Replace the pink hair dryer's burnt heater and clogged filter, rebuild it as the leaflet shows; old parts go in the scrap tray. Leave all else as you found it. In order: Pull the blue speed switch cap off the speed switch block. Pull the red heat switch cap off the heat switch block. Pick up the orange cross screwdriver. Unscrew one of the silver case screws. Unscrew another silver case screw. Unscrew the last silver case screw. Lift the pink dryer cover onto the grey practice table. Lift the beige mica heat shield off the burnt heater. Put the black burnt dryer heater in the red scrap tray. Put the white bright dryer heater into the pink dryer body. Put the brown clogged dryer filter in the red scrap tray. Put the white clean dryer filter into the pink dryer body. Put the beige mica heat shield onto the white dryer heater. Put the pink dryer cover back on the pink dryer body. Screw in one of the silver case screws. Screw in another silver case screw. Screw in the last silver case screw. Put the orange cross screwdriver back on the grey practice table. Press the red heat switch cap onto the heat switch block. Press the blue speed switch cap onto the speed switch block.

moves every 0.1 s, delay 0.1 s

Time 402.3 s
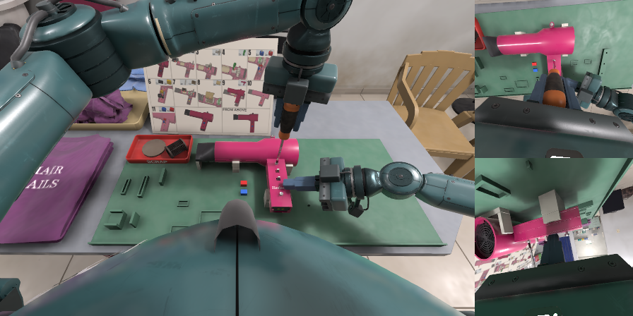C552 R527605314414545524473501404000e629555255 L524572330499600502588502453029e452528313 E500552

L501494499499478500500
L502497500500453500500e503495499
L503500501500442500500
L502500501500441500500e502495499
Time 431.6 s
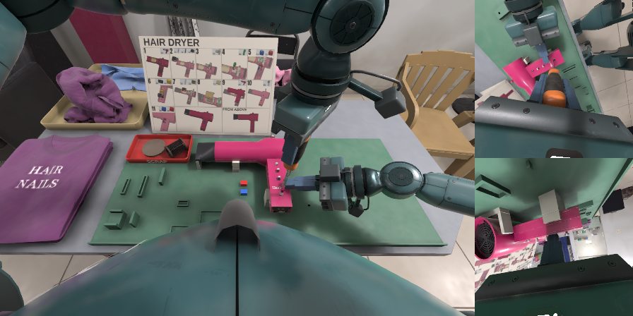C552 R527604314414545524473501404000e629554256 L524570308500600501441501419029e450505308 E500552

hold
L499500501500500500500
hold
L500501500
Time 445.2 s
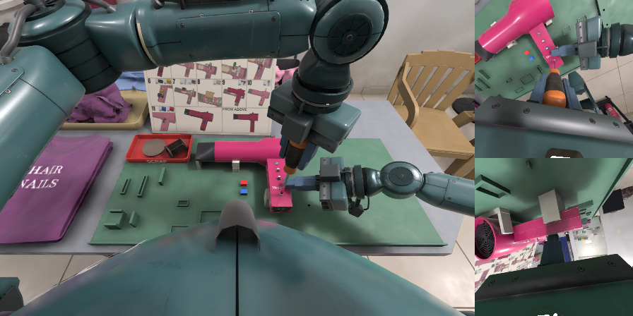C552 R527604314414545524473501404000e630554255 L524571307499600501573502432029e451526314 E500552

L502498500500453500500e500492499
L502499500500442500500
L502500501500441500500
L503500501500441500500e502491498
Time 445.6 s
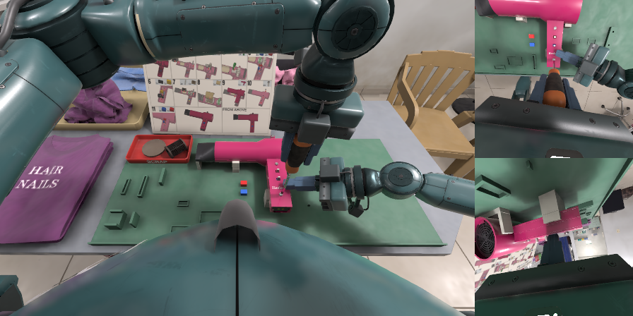C552 R527605314414545524473501404000e629554255 L525571307499600501599500513029e451524313 E500552

L502500501500441500500
L502500502500441500500
L501500502500441500500
L501500502500441500500e501490498
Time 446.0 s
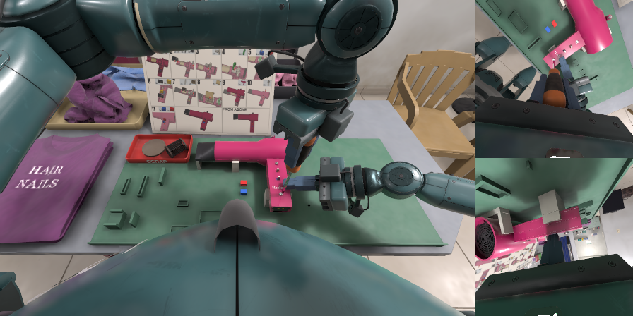C552 R527604314414545524473501404000e629554255 L525571307499600501553499585029e451521312 E500552

L501500503500441500500
L500500503499441500500
L499500502499440500500e499489497
L499499503500440500500
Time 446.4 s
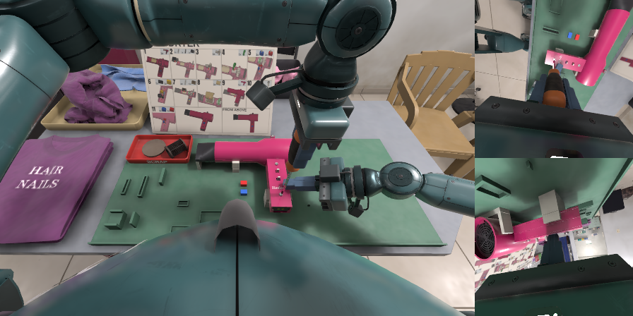C552 R527604314414545524473501404000e629554255 L525571308499600501478499598029e451516311 E500552

L499499502500441500500
L498500502500441500500
L498500501500441500500e498488496
L498500501500441500500
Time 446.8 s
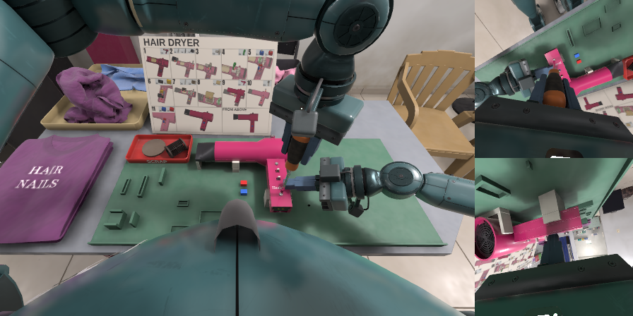C552 R527604314414545524473501404000e629554255 L525571309499600501411499545029e451512310 E500552

L498500500500441500500e499486495
L498500500500440500500
L498499500500440500500
L498500499499441500500e500484493
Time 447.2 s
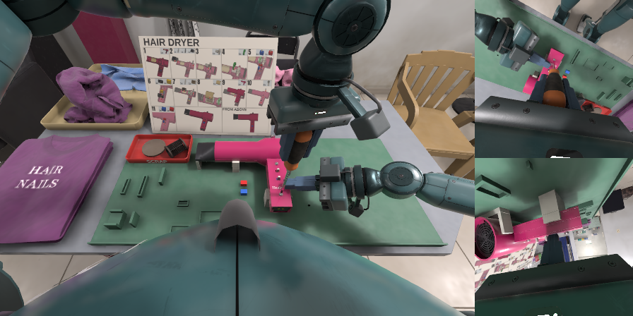C552 R527604314414545524473501404000e629554255 L524571309499600501409499459029e450506308 E500552

L498500499500445499500
L499500499500465500500
L500499500500487500500
hold
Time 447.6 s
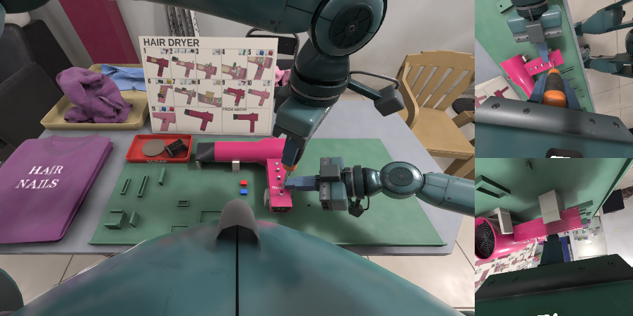C552 R527604314414545524473501404000e629554255 L523571308499600501442500418029e451502306 E500552

L500500500
L500501500
L500504500
L501507500500504500500
L501505501500525500500
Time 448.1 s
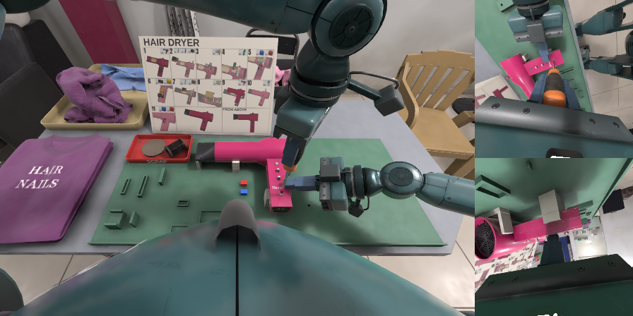C552 R527604314414545524473501404000e629554255 L523572308499600501442500419029e451503306 E500552

L501502501500547500500
L501501502500557500500e499514506
L502501502500559500500
L502501502500559500500
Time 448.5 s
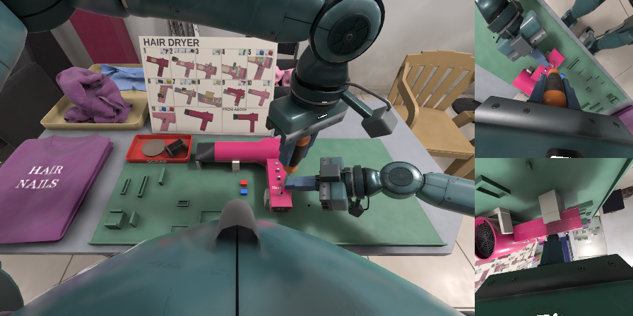C552 R527604314414545524473501404000e629554256 L524572309499600501401500484029e450508309 E500552

L502501501500560500500e501513505
L502501500500560500500
L503501500500559500500
L502501500500559500500e502510503
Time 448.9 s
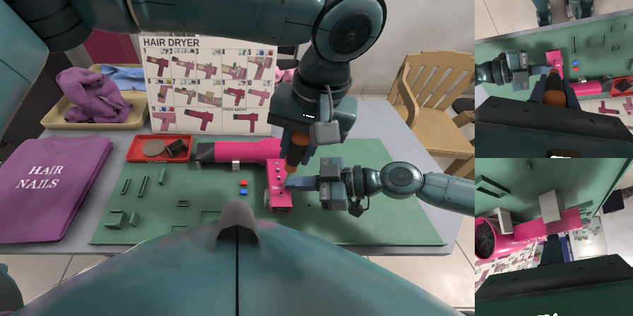C552 R527604314414545524473501404000e629554256 L525573309499600501418499558029e451514311 E500552

L502501499500559500500
L502501498500559499500
L501501498500560499500e500509502
L501501498500560499500
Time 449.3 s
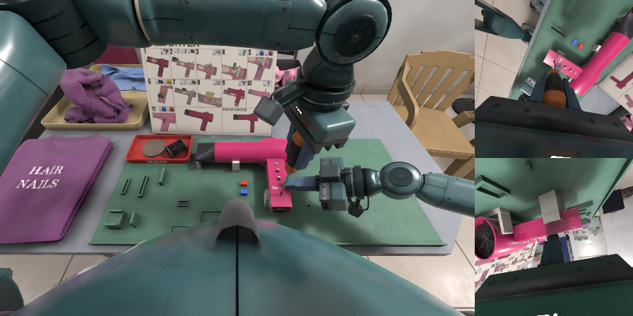C552 R527604314414545524473501404000e630554255 L525573308499600501504499600029e452518312 E500552

L501501498500559499500
L501501498500559499500e500508502
L500501498499560499500
L500501498499560499500
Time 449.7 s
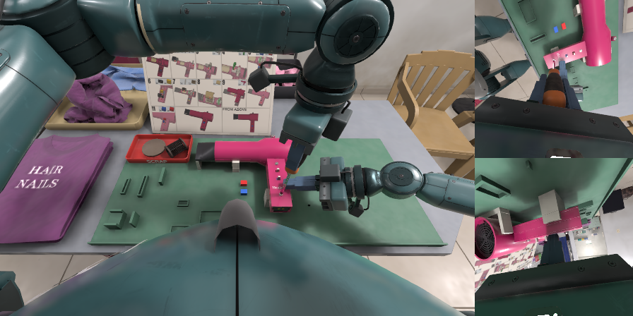C552 R527604314414545524473501404000e629554255 L525573307499600501580500560029e452522313 E500552

L499501498499559499500e497509502
L499501499499559499500
L499501499499559499500e498506501
L499501499499559499500
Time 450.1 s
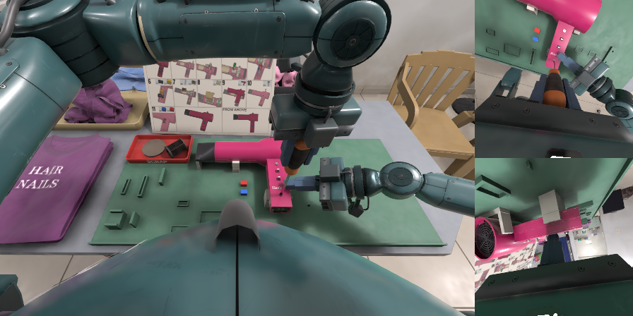C552 R527604314414545524473501404000e630554255 L524573307499600502597502477029e451525313 E500552

L498501500499556499500
L499497500499535499500
L500494500499509500500
L501495499499478500500e501493499
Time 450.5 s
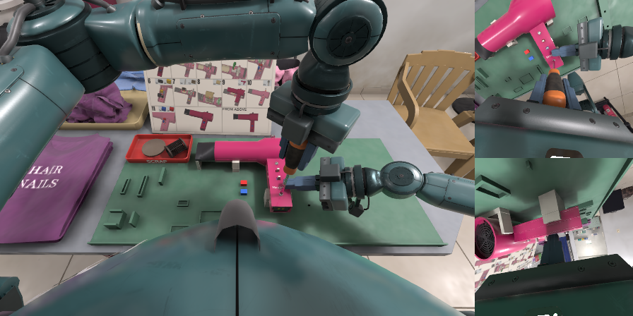C552 R527604314414545524473501404000e630554255 L524572307499600501572501431029e451526313 E500552

L502498500500453500500e501492499
L502499501500442500500
L502500501500441500500e502491498
L502500501500441500500
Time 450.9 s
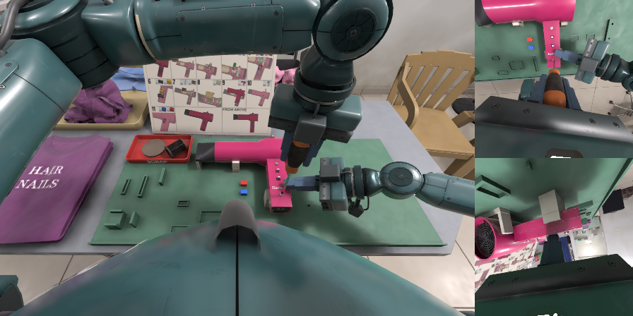C552 R527604314414545524473501404000e629554255 L525571307499600501600501502029e451523313 E500552

L502500501500441500500
L502500502500441500500
L502500502500441500500e501490498
L501500502500441500500
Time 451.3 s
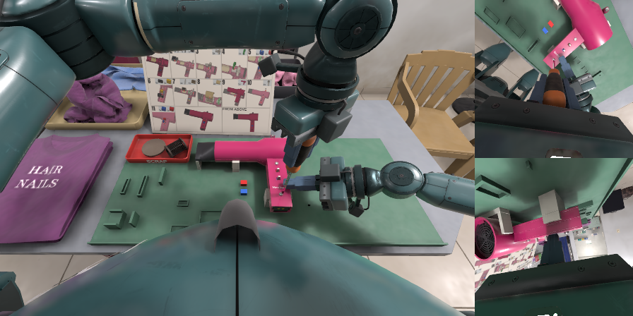C552 R527604314414545524473501404000e629554255 L525571307499600501562499579029e451520312 E500552

L500500502499441500500
L500500502499441500500e501489497
L500499503500440500500
L499499502500440500500
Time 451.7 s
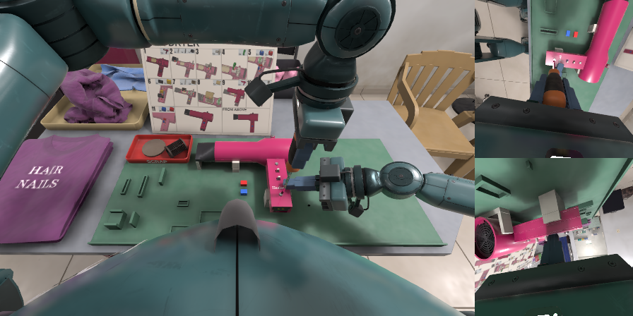C552 R527604314414545524473501404000e630554255 L526571308499600501489499599029e451515311 E500552

L498500502500441500500
L498500502500441500500e499487496
L498500502500441500500
L498500501500441500500
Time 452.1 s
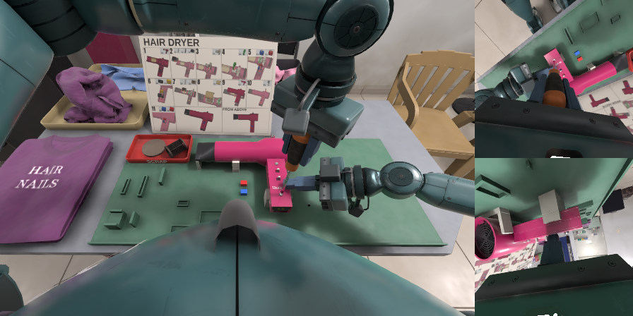C552 R527604314414545524473501404000e629554255 L525571309499600501411499545029e451511310 E500552

L498500500500441500500e499487495
L498500499499440500500
L498500499500440500500e500484493
L498499500500441500500
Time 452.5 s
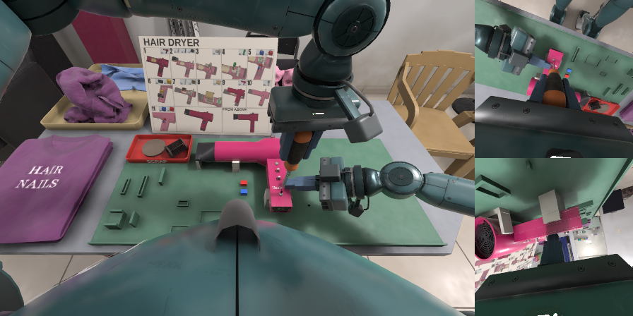C552 R527604314414545524473501404000e629554255 L524571309499600501409499459029e451505307 E500552

L499499499500445500500
L500500499500465500500
hold
L500500500500498500500
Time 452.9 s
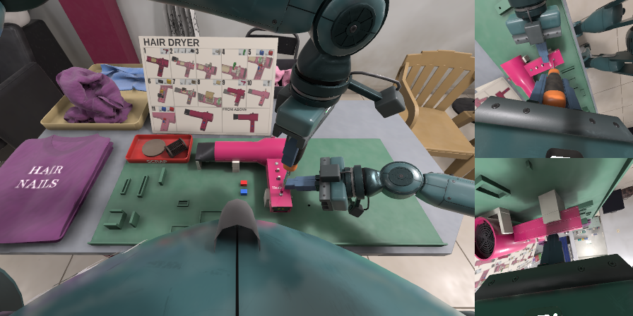C552 R527604314414545524473501404000e629554255 L524571308499600501442500419029e451501306 E500552

hold
hold
L500504501
L500507502500504500500
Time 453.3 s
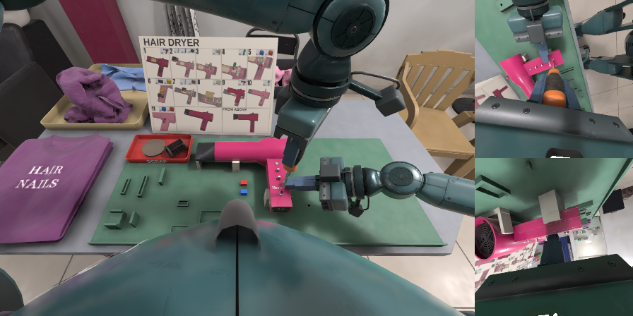C552 R527604314414545524473501404000e629554255 L524571308499600501442500418029e451501306 E500552

L500506502500522500500e500506503
L501502502500542500500e499509505
L502501502500552500500
L502501502500554500500
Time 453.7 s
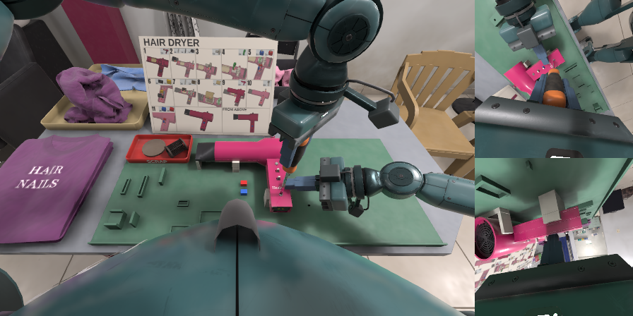C552 R527605314414545524473501404000e629554256 L524573309499600501414500449029e451506308 E500552

L502501501500554500500e500513505
L502501501500554500500
L502501500500554500500
L502501500500554500500e501510503
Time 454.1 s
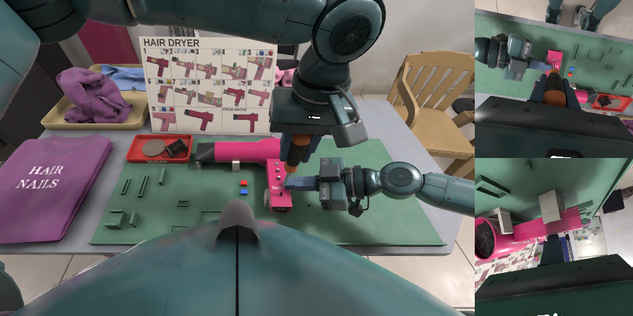C552 R527605314414545524473501404000e629554256 L525573309499600501407499536029e451512310 E500552

L502501499500554499500
L502501499500554499500
L502501499500554500500e501509503
L502501498500554500500
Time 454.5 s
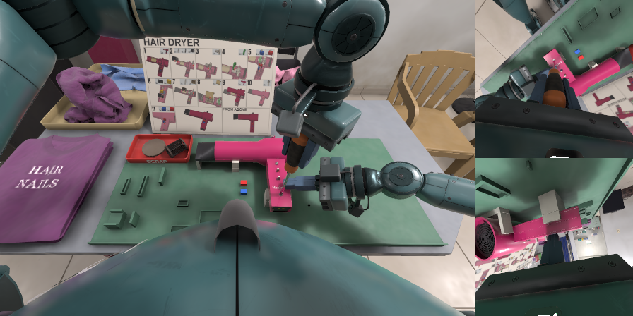C552 R527604314414545524473501404000e629554255 L525573309499600501452499588029e451515311 E500552

L502501498500555499500
L501501498500555499500e500509502
L500501498500555499500
L500501498500552500500
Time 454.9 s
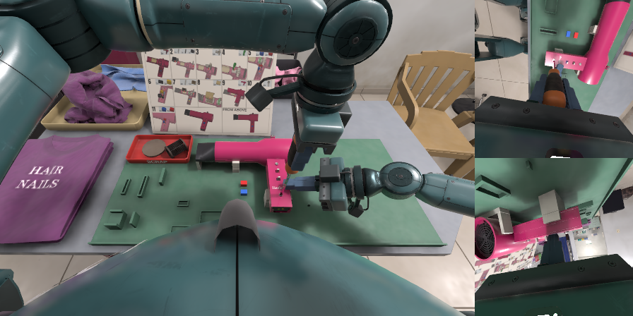C552 R527604314414545524473501404000e629554256 L525573308499600501538499593029e451519312 E500552

L500501499500534500500
hold
hold
L501501500500503500500
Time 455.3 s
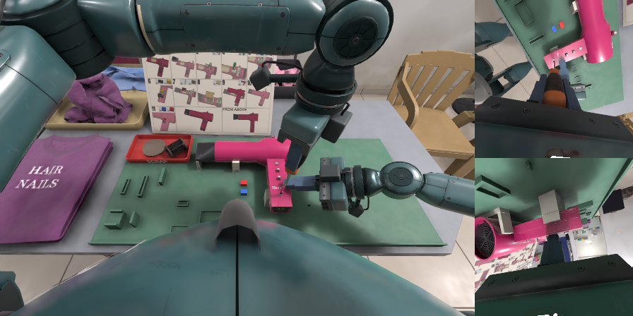C552 R527604314414545524473501404000e629554255 L525573307499600501562500579029e452521313 E500552

hold
hold
L500501499500516499500e499499500
L499501499500531499500
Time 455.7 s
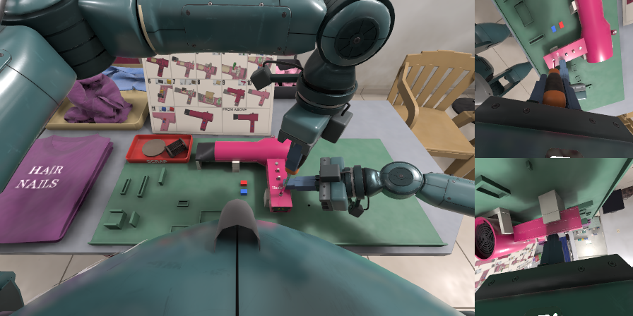C552 R527604314414545524473501404000e629554256 L525573307499600501564500577029e452521312 E500552

L499501499500537500500
L499501499500535500500
L500501500499523500500
hold
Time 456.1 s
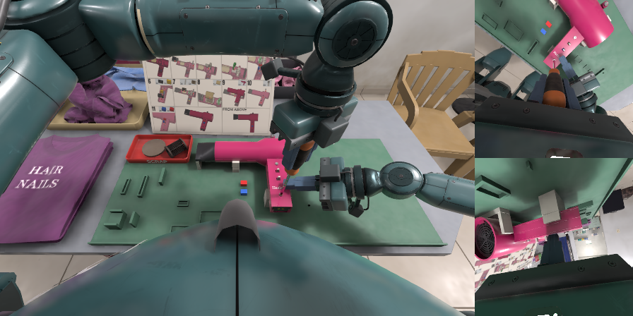C552 R527604314414545524473501404000e629554255 L525573307499600501592500540029e451523313 E500552

L500501500500504500500
hold
hold
L501501501500496500500
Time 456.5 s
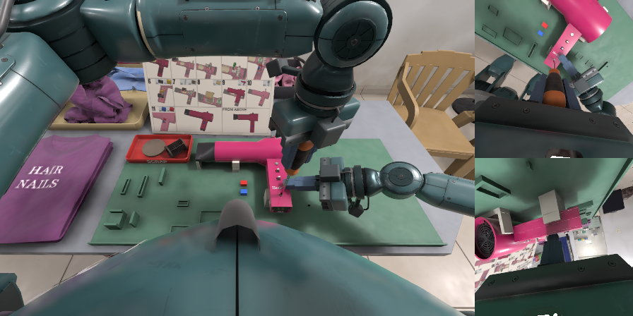C552 R527604314414545524473501404000e629554256 L525573307499600501593500536029e451523313 E500552

L501501501500491500500
hold
L500500501500497499500
L500498501
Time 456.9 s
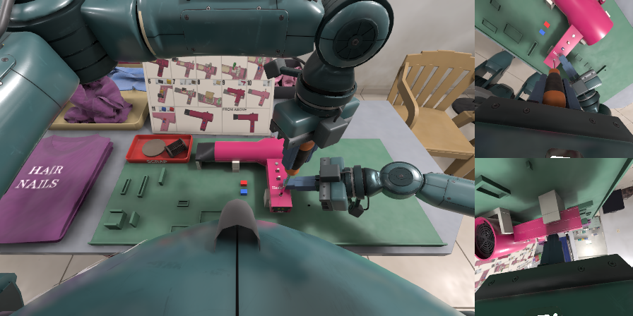C552 R527604314414545524473501404000e629554256 L525573307499600501590500543029e451522313 E500552

L500496501
L501494500
L500493500
hold
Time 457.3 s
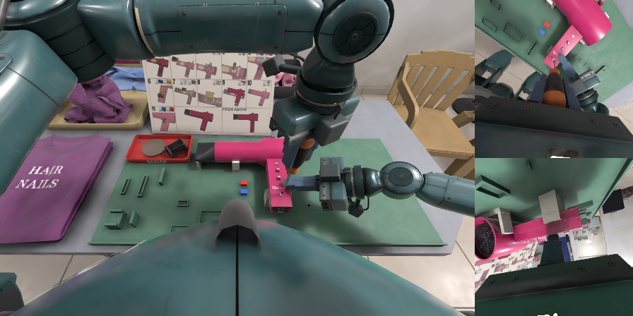C552 R527604314414545524473501404000e629554255 L525571307500600502590500544029e451522313 E500552

hold
hold
hold
R507494499 L500495500
R514484499499499499540 L500490500
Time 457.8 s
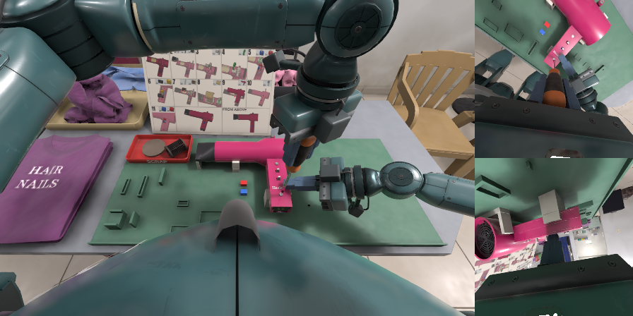C552 R527604314414545524473501404000e630553255 L525570307500600501590500544029e451521313 E500552

R522473497500496498540 L501488500e502491498
R527468494500493497540 L502490500500501499500e501492498
R530467492499491497538 L507496500501504493500
R530467492499489497500 L511502501502508487500
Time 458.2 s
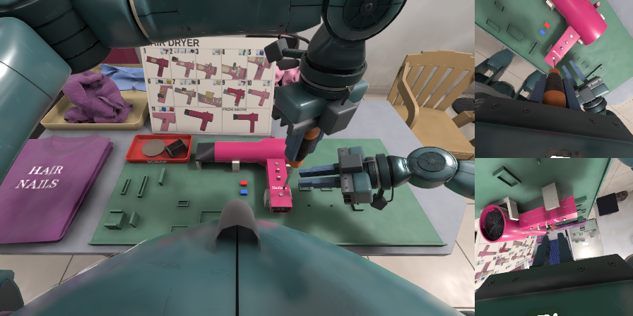C552 R539591311414549516482501402030e633543247 L526566307504600502591496542029e450519312 E500552

R530467492500489496500 L514508501503511483500
R529469491500490496500 L516511501504512481500
R524475493499491497500 L516512501504513481500
R517482495499493498500 L516512500504513481500
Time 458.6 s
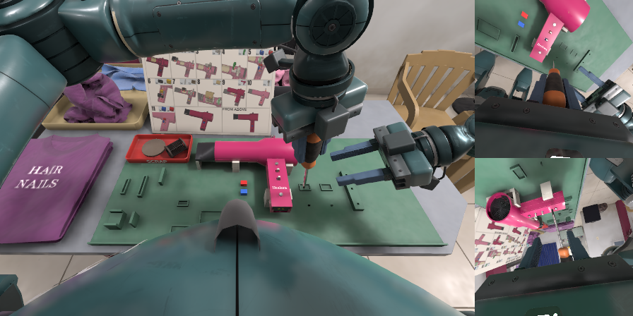C552 R551578308416554504496501400050e634537240 L533570307530595504592470524029e443528314 E500552

R509491498 L516512500504512481500
L516511500503512481500
R500500500 L515511500503512481500
L513510500504510483500e486527497
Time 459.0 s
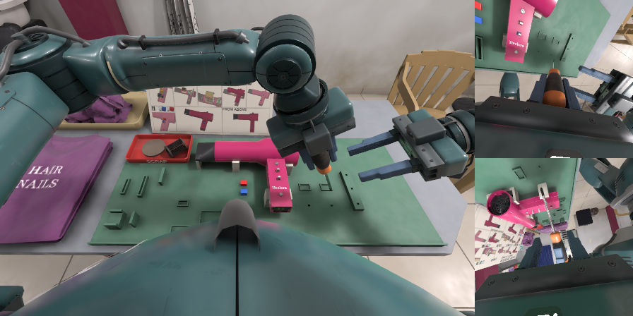C552 R554575307416554501499501400050e634536240 L539575307553585501584447507029e436541314 E500552

L508506500502506489500e490514498
Le497505499
hold
hold
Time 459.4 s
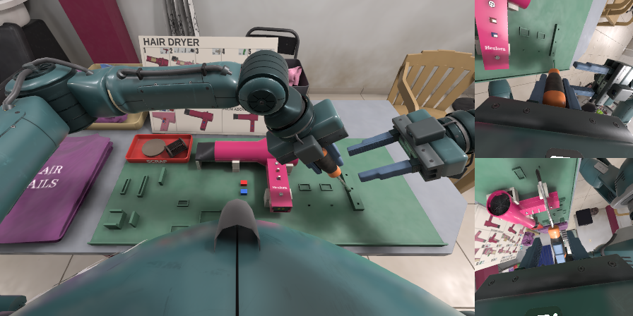C552 R554576307416554501499501400050e634536240 L542577307564577498577436500029e433545314 E500552

hold
hold
R493504500
R486508500501499500500
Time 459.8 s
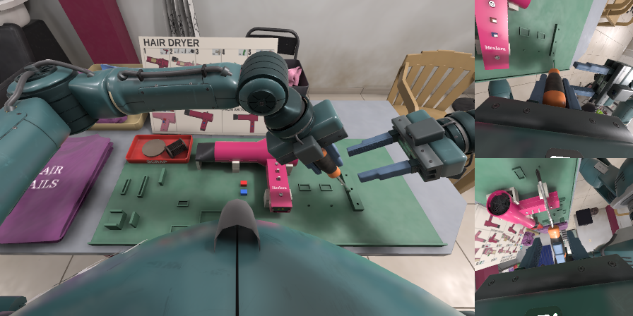C552 R553576307416554501499501400050e634537240 L542577307564577498577436500029e433545314 E500552

R483510500
R484510500
R486510500
R488509500
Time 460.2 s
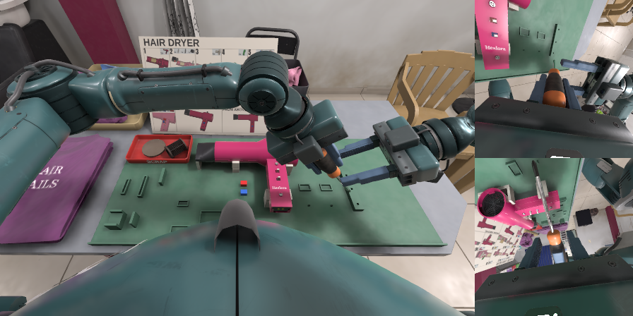C552 R546581307416554501500502400050e633540245 L542577307564577498577436500029e433545314 E500552

R493505499
hold
R500500500
R500500501500500500460
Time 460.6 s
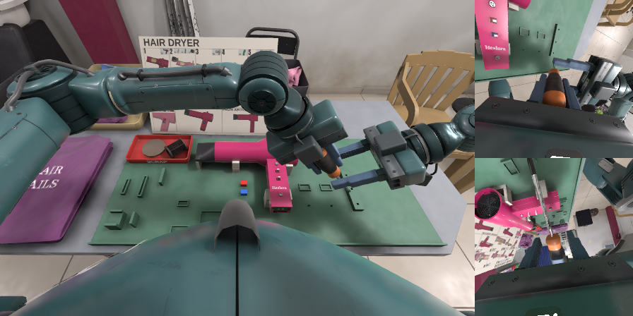C552 R544582307416554501500502400050e633541246 L542577307564577498577436500029e433545314 E500552

R500500501500500500460
R500500500500500500460
R500500499500500500460
hold
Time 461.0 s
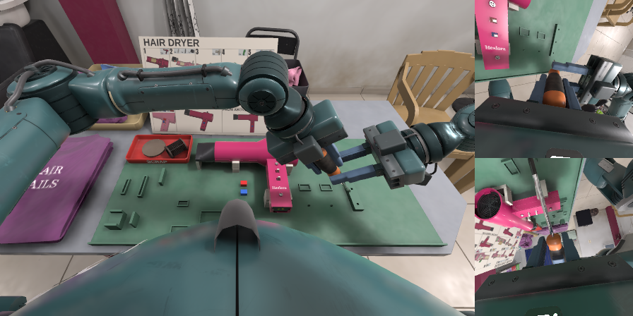C552 R544582307416554501500502400027e633541246 L542577307564577498577436500029e433545314 E500552

R500500500
hold
hold
L500500500501500500521
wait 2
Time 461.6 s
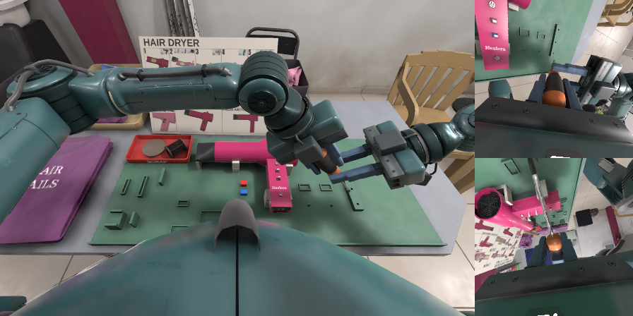C552 R544582307416554501500502400026e633541246 L542577307564577499577436499045e433545314 E500552

hold
hold
hold
L495494500
L487484500
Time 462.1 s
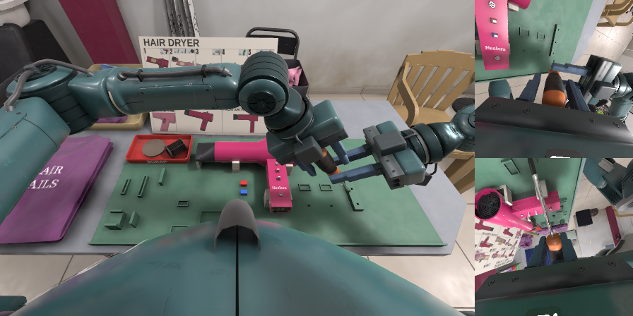C552 R544582307416554501500501400026e633541246 L542577307564577499577436499050e433545314 E500552

L479477502499501500500
L473475503
L473481504498495502500
L478491505495485507500
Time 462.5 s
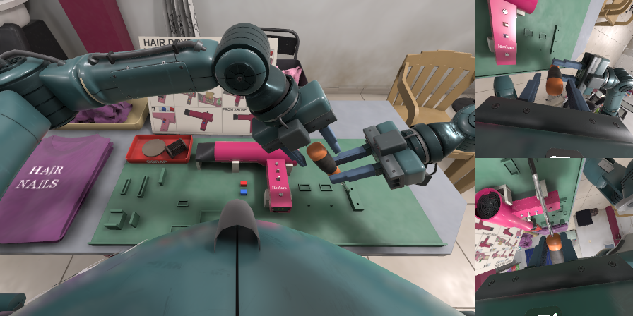C552 R544582307416554501500502400026e633541246 L531567308563578499578437502050e423540312 E500552

R504504498500500496500 L482500506491476511500
R511511495500500489500 L483505507489471514500
R515516493500500484500 L482508507489468515500e509476501
R517518493500500483500 L482510507489467515500
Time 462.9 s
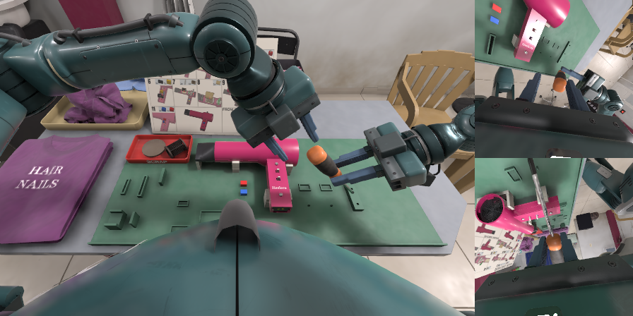C552 R547586305424565501500501400026e633540244 L523568311546588510578455543050e424531312 E500552

R518518493500500482500 L482511506488466515500
R518518493500501482500 L482512506488466515500
R517518492499501482500 L482513506489467515500
R518517492499500482500 L483513505489467516500
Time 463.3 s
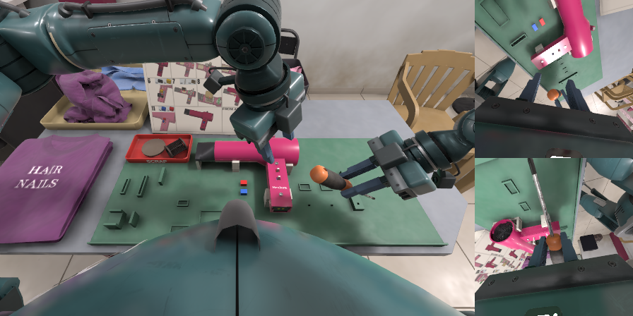C552 R554593303441581501500501400026e633539244 L516572313523597511557477579050e430526313 E500552

R518517492500500482500 L485513504489466514482
R517517492500500482500 L487514505490466511500e510497501
R516517492500500482500 L489514505493465507500
R515517492499500482500 L491514506497463503500
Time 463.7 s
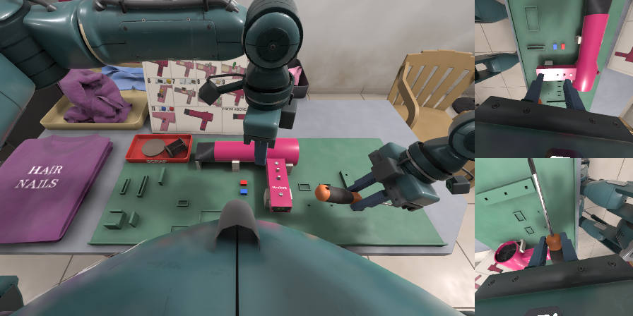C552 R563602299468595501500501400026e633541245 L509579316500600501506499600032e434525313 E500552

R513520491499500486500 L492515506499462501500
R510525489500500492500 L493516506500462500500
R507528487500500496500 L495516506500462500500
R504526488 L496516507500462500500e497504500
